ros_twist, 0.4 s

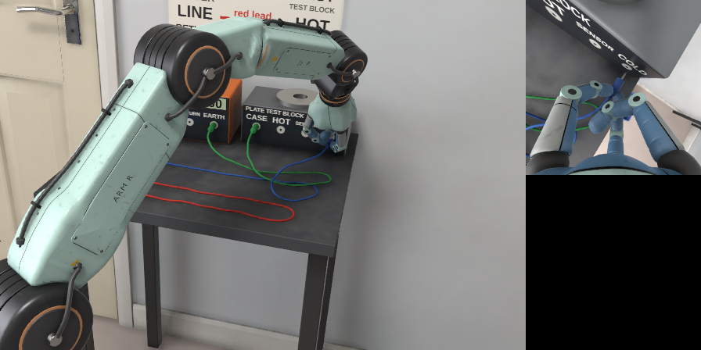R 686 -125 856, 46 17 -87, 34 -94 0, 12, tips 0 -9 140, -18 -10 95, -4 12 144. Camera -393 -497 1366, 80 38 -47, 46 -89 6

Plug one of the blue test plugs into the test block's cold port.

twist: {linear: {x: 0.016, y: 0.006, z: 0.001}, angular: {x: 0.00, y: 0.00, z: 0.09}}
gripper: {position: 0.000}
thumb: {thumb_x: 0.000, thumb_y: 0.000, thumb_z: 0.000}
index: {index_x: 0.000, index_y: 0.000, index_z: 0.000}
middle: {middle_x: 0.000, middle_y: 0.000, middle_z: 0.000}
